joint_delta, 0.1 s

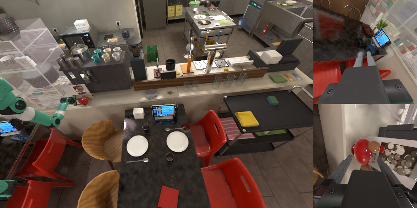R joints 72 6 87 4 -51 -94, 156 -639 990, 26 -62 -74, 25 -70 67, 80. L joints 26 -13 104 55 -51 -26, 388 217 1053, 86 -29 -43, 1 -82 57, 13. Torso joints 493. Base. Camera -966 27 2026, 21 -59 -78, -97 -25 -7

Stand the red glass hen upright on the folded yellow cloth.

R483600339463491535500 L499500500499501501500 B500500500
